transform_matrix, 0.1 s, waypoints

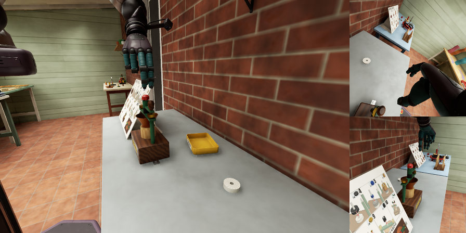R 361 -405 307, 0 -1 -100, -52 -85 0, 72, tips 15 6 126, 24 94 126, 6 92 125, -10 40 65, -21 39 59. Base. Camera 93 -791 348, 67 68 -31, 71 -71 -2
matrix: 0.852 -0.524 0.004 0.361 -0.524 -0.852 -0.005 -0.405 0.006 0.003 -1.000 0.307; gripper: 0.072; thumb: 0.015 0.006 0.126; index: 0.024 0.094 0.126; middle: 0.006 0.092 0.125; ring: -0.010 0.040 0.065; little: -0.021 0.039 0.059
base: 0.000 0.000 0.000

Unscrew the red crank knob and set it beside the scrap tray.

matrix: 0.437 -0.900 0.005 0.373 -0.900 -0.437 0.000 -0.387 0.002 -0.004 -1.000 0.305; gripper: 0.070; thumb: 0.015 0.010 0.126; index: 0.024 0.091 0.126; middle: 0.006 0.088 0.125; ring: -0.011 0.040 0.065; little: -0.021 0.040 0.059
